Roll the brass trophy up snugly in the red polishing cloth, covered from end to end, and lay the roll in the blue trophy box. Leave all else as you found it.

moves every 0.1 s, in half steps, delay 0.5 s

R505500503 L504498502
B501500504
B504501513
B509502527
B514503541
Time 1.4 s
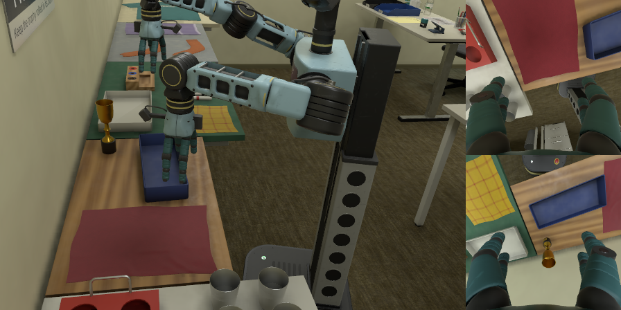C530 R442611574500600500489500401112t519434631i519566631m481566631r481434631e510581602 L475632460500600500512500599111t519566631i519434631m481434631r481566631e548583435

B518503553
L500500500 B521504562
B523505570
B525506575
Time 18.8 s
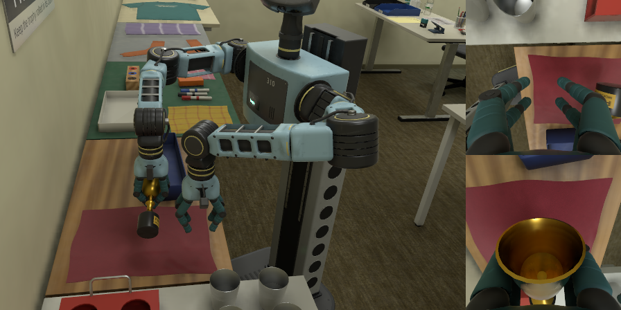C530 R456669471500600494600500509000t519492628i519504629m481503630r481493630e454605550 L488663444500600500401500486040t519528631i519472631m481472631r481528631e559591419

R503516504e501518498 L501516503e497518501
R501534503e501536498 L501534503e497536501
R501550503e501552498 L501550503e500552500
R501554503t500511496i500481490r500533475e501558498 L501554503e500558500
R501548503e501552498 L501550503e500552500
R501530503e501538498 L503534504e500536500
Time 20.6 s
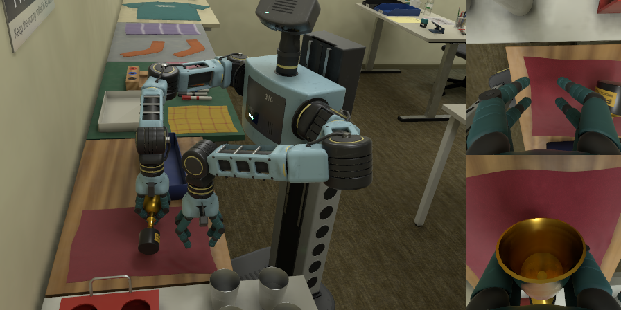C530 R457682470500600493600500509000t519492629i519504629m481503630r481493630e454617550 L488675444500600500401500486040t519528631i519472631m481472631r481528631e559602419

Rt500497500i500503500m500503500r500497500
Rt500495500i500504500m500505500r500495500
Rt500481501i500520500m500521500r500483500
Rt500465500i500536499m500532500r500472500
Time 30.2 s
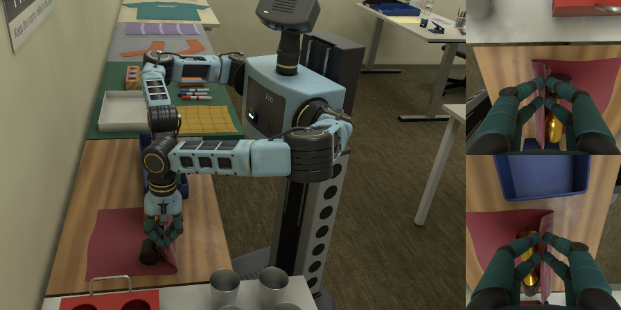C530 R460672486501600500599499514000t518491631i519505631m481506631r481491631e448611561 L466672440501600500401501486000t519510632i519495632m481493632r481509632e541603424

R465542497 L464542494
R470542497i500470480m500470479r500532480 L471542496i500518490
R476534498t500516492i500478486m500477485r500525486 L475532496t500490495i500512493m500513493r500486493
R479524500t500504497i500495496m500494495r500508495 L480522499t500497498i500501497m500502497r500496497
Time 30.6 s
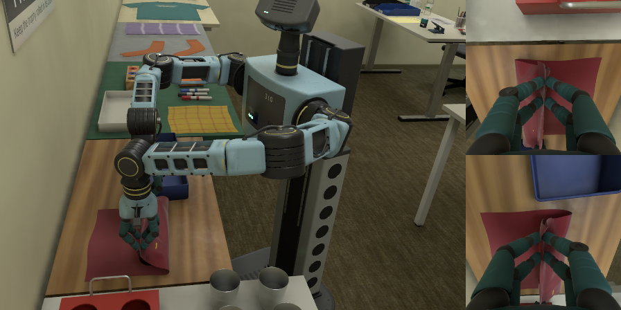C530 R448675484501600500599499514000t518491631i519505631m481506631r481491631e448614561 L452675439501600501401501486000t519510632i519495632m481493632r481508632e527606431

R484510500t500494500i500510500m500509499r500494499 L485508499t500506499i500490499m500491499r500507499
R488500501t500495500i500509500m500508500r500495500 L488498501498500504500t500504500i500492500m500494499r500506500
R495480502498500508500t500490501i500514501m500513501r500489501 L493478501498500508500t500509501i500488501m500489500r500512501
R501462503499500515500t500503501i500498501m500499501r500502501 L499460502499500515500t500496500i500503500m500504500r500497500
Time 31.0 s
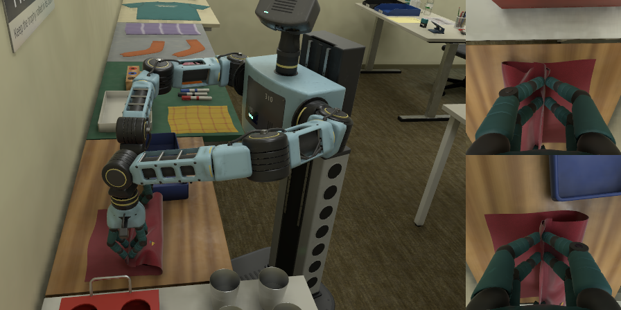C530 R443681483501600500599499514000t518491631i519505631m481506631r481491631e449617559 L447681438501600500401501486000t519510632i519495632m481493632r481508632e522610434

R510448503497500523500t500504500i500496500 L510448503497500523500t500495500i500504500m500504500r500495500
R518444501496500529500t500505500i500495500m500495500r500505500 L518444505496500529500t500495500i500505500m500505500r500495500
R530454498494500536500t500506500i500495500m500494500r500505500 L529456509494500536500t500495500i500505500m500505500r500495500e577464453
R540468497493500542500i500495500m500495500r500505500 L539470512494500540500t500495500i500505500m500505500r500495500e590472451
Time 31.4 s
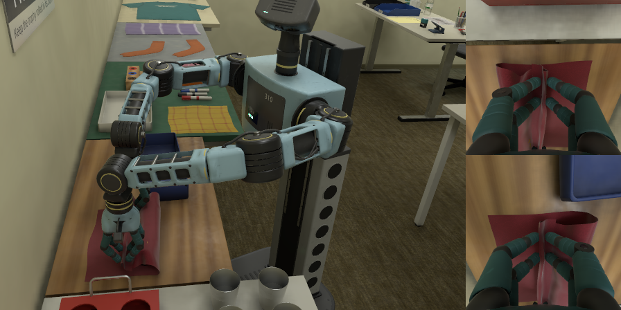C530 R440683483500600500599500514012t518485631i519514631m481513631r481486631e449618559 L444682437499600500401499486012t519514631i519486631m481486631r481514631e520612436

R548484494494500545500t500505500i500495500m500495500r500505500e518458480 L548486517494500545500t500495500i500505500r500495500e599482451
R554492493495500547500i500497500m500498500r500503500 L553496519495500547500t500499500i500501500m500501500r500499500
R558498490494500549500t500509496i500488494m500487494r500512494 L554502522494500549500t500495498i500508497m500507497r500492497
R559498491493500551500t500516491i500477486m500476486r500524486 L556504523496502550500
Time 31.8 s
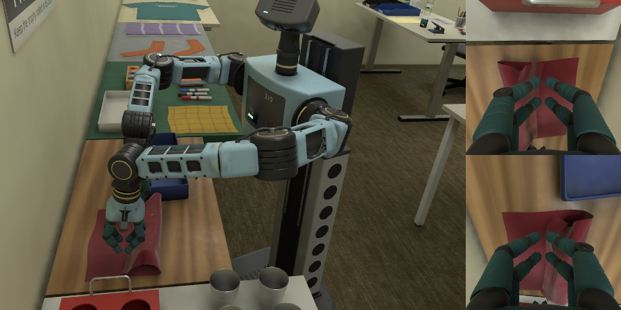C530 R441675483487599498598513514006t518489631i519511631m481511631r481489631e448613560 L445675437487599497402486486004t519510631i519490631m481489631r481510631e526608431

R558500493491500550500t500517490i500475484m500474484r500525484 L553502524494502549500t500492497i500512495m500511495r500488495
R557500495492500548500t500510495i500485492m500484492r500515492 L553504524494502549500t500496499i500505498m500505498r500495498
R553500494494500545500t500502499i500495498m500495498r500505498 L549502522494502545500
R547500493494500540500t500501499i500497498m500497498r500503498 L543502521496502541500t500497498r500496498
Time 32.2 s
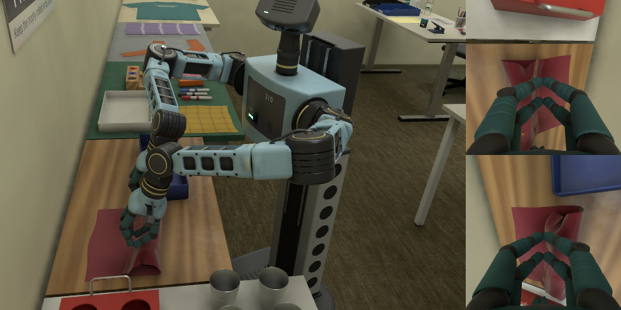C530 R448672482462592495592538513000t518493632i519507631m481507632r481493632e451606558 L452672439462592493409461487000t519507632i519492631m481493631r481507631e542603423

R536500497496500532500t500501499i500497498m500497498r500503498 L533500515496500532500t500497498
R523500499498500521500i500497498r500503498 L521502511498500521500
R513498500498500512500 L511500508498500512500
Li500505498
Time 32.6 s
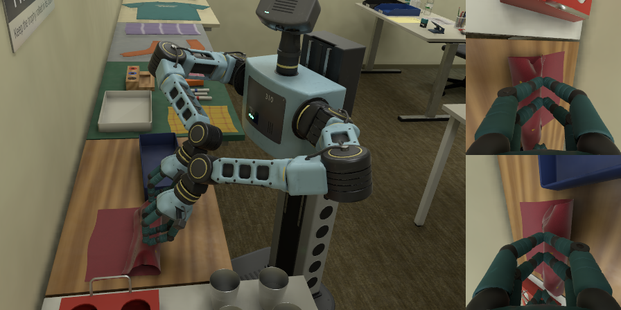C530 R458672480435576491575565510000t518495630i519506631m481505631r481494631e459601547 L461673443435576490425434489000t519506631i519493631m481493631r481506631e563610417

Lr500496498
R501500503m500497498 Lt500497499i500504498m500504498
Rt500501499
Lt500498499
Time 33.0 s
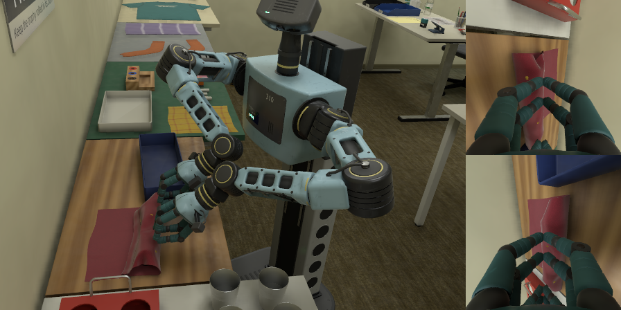C530 R462672479425565489565576509000t518494630i519507630m481506631r481493631e464601542 L465673444425565489435424491000t519506631i519493631m481493631r481506631e570614417

Ri500497499
Li500504498
R500498504
Rt500502500
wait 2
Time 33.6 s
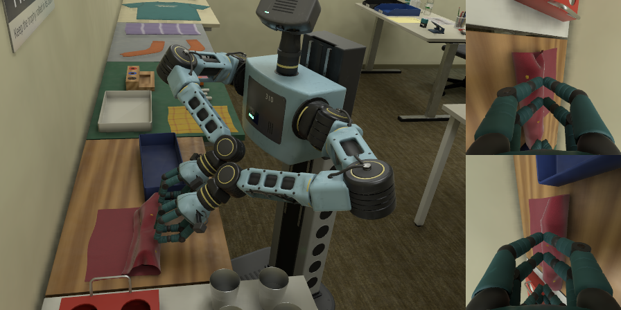C530 R463672479424564489564576509000t518493630i519507630m481506630r481493630e465601541 L465673445424564489437423491000t519506631i519493631m481493631r481506631e571615417

hold
R493508501 L499506502r500497498
R487518500t500502499 L497516501
R476530498 L493530501
R470536497 L488536501m500503498
R462526498 L476526498
R458512498 L465512497i500503498
R454498498i500496499m500496499 L456498497
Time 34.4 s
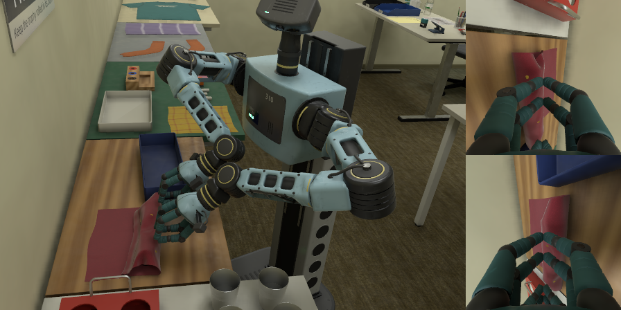C530 R462672479424564489564577509000t518494631i519507630m481506630r481493630e465602541 L465673445424564489437423491000t519506631i519493631m481493631r481506631e571616417

R450496496t500510496i500487494m500485493r500514493 L450494496
R444498495t500518491i500477486m500475485r500525485 L444494495t500498499
R438500494t500521488i500473482m500471481r500529481 L439496495
R435500495 L436498493
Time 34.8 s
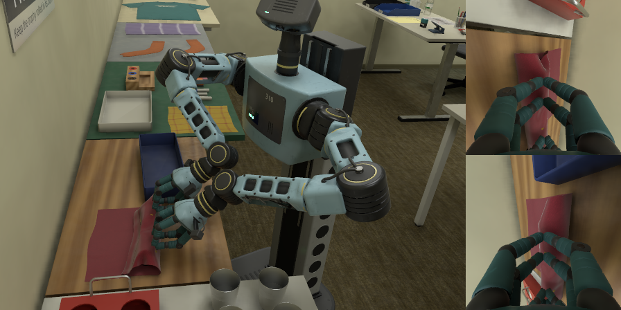C530 R458677478424564489564577509000t518494630i519507630m481506630r481493630e464604541 L463678444424564489437423491000t519506631i519493631m481493630r481507630e568617416

R431502493 L435500495t500496498i500507497m500506498r500494497
R431502493 L431502493t500492496i500512494m500512495r500487494
R431502493t500520489i500473482m500471481r500529481 L431502493t500490495i500516492m500515493r500484492
R431504493 L431502493m500515493
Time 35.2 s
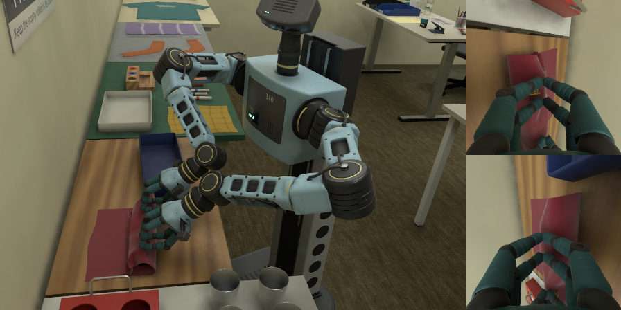C530 R448677477424564490564576509000t518494630i519504629m481505630r481494630e461605544 L454678443424564489436423491000t519506631i519493630m481493630r481506630e558616417

R433506494 L434504492t500490495i500515493e441498521
R448506495 L448504495
R465502497 L466500495i500515493
R482492499 L483490498t500489496i500516493m500515493r500483493
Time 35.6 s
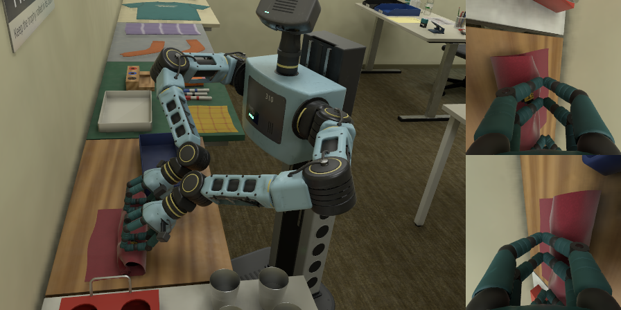C530 R439677475424565490564576509000t518494630i519504629m481505630r481495630e459605546 L444678442424564489436423491000t519506630i519494630m481494630r481506630e551616418

R496482503e502486501 L498480499
R518478505 L520476504r500484492
R544478508 L545476508t500489495i500516492
R567484511 L566484513
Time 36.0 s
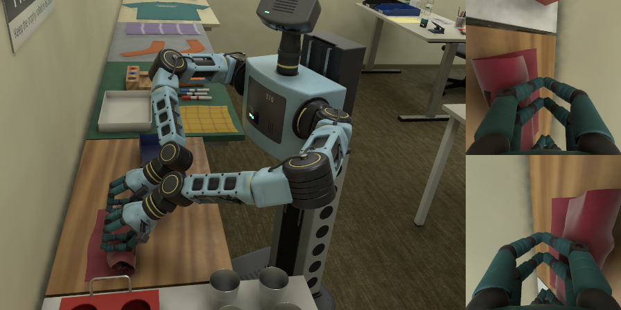C530 R428677474425565490564576509000t518494630i519504630m481504630r481495630e457607547 L433678440424565489436424491000t519505630i519495630m481495630r481506630e542615421

R577492512 L577492512m500516492
R575502513t500518490i500477485m500475484r500525484 L575502513t500492496i500512494m500512494r500488494e559504484
R562510511t500511495i500486492m500484491r500516491 L565512510t500498499i500504498m500504498r500496498e550508488
R533522506t500504498i500495497m500494497r500506497 L536522508i500503498m500503498r500497498e521508495
